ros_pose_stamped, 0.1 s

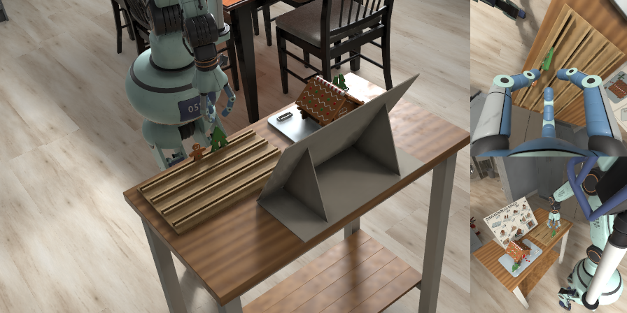R 381 -119 144, 0 0 -100, 100 -2 0, 32, tips 0 -24 147, 21 12 147, -21 12 147. Base. Camera 1593 -790 1080, -68 40 -62, 58 80 -12
pose: {position: {x: 0.3810, y: -0.1188, z: 0.1443}, orientation: {x: -0.713, y: -0.701, z: -0.001, w: 0.000}}
gripper: {position: 0.0318}
thumb: {thumb_x: 0.0000, thumb_y: -0.0239, thumb_z: 0.1469}
index: {index_x: 0.0206, index_y: 0.0122, index_z: 0.1467}
middle: {middle_x: -0.0206, middle_y: 0.0121, middle_z: 0.1465}
base: {forward: 0.0000, left: 0.0000, turn_left: 0.000}

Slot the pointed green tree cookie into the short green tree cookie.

pose: {position: {x: 0.3808, y: -0.1202, z: 0.1343}, orientation: {x: -0.714, y: -0.701, z: 0.000, w: 0.000}}
gripper: {position: 0.0317}
thumb: {thumb_x: 0.0000, thumb_y: -0.0241, thumb_z: 0.1469}
index: {index_x: 0.0207, index_y: 0.0122, index_z: 0.1466}
middle: {middle_x: -0.0203, middle_y: 0.0121, middle_z: 0.1467}
base: {forward: 0.0001, left: 0.0000, turn_left: 0.000}
